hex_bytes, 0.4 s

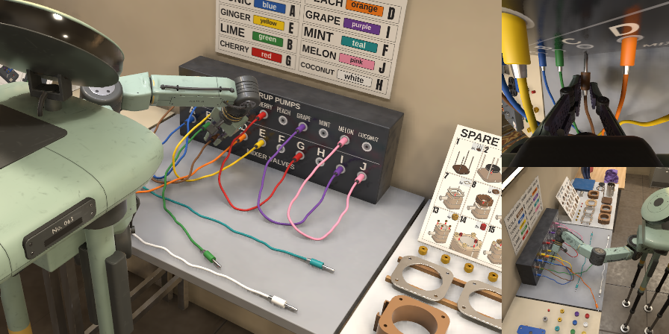R -66 838 1517, -33 80 49, 70 56 -44, 15. Base. Camera 923, 2 52 85, 100 -4 0

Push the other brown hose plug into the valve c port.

8477F6803800800800FFF800800800
